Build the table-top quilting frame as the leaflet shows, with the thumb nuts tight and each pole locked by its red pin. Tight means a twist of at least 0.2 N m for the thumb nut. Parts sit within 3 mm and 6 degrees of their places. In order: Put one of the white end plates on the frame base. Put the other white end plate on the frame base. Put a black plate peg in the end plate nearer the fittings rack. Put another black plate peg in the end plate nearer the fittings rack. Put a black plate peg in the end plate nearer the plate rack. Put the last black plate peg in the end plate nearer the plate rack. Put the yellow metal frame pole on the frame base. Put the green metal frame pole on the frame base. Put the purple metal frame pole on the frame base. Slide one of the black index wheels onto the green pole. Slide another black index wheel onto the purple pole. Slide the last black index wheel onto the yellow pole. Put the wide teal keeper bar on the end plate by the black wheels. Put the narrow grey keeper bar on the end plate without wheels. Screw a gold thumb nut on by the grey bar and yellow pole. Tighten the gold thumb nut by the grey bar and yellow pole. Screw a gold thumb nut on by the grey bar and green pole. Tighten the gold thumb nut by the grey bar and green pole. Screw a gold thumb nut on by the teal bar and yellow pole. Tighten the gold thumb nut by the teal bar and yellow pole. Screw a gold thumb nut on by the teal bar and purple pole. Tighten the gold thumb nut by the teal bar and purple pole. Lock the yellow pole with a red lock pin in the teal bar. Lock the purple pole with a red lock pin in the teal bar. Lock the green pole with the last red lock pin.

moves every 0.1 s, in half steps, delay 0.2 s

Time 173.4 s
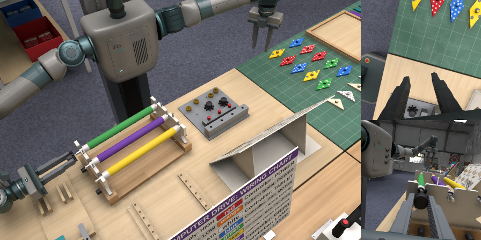C549 R386730410579500562562500421028e295711442 L575712530500600500586500448045e580683605

R504498509
R506498507
R506498507
R505498505
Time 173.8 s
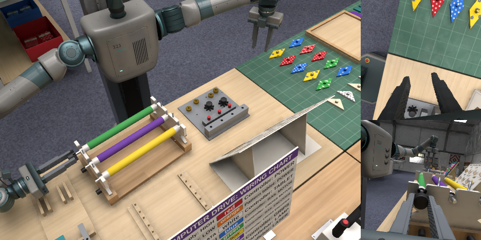C549 R386730411579500562562500421028e295711442 L575712530500600500586500448045e580683605

R503498505
hold
hold
hold
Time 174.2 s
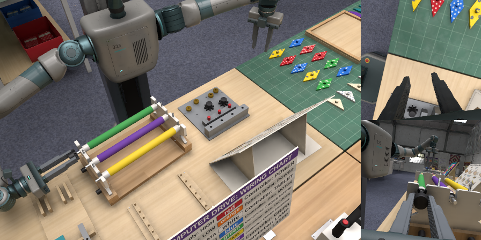C549 R387730411579500562562500421028e295711443 L575712530500600500586500448045e580683605

R501498504
R503498505
R506498507
R506498507
R504498507
R504498507
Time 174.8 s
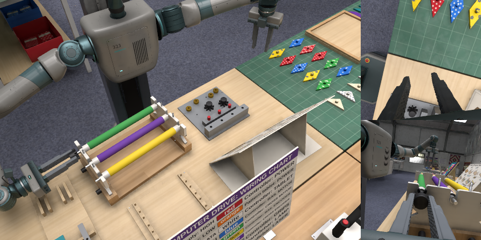C549 R388730412579500562562500421028e295711443 L575712530500600500586500448045e580683605

R506498507
hold
R503498505
hold
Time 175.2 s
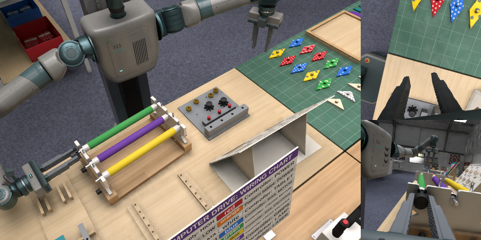C549 R389730413579500562562500421028e294711443 L575712530500600500586500448045e580683605

R501498502
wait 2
R501498504
hold
R503498505
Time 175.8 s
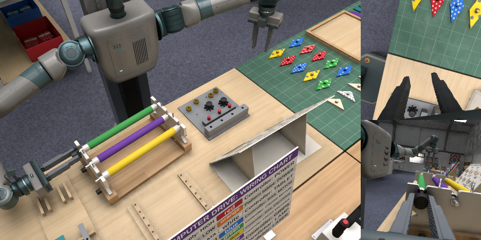C549 R389730413579500562562500421028e294711443 L575712530500600500586500448045e580683605

hold
R503498503
hold
hold
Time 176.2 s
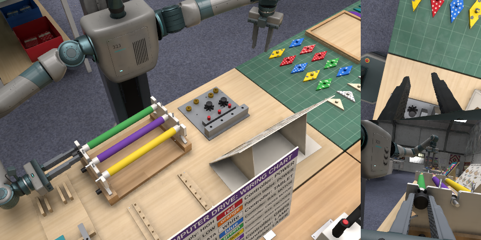C549 R390730413579500562562500421028e294711443 L575712530500600500586500448045e580683605

R501498504
hold
R502498506
R502498506
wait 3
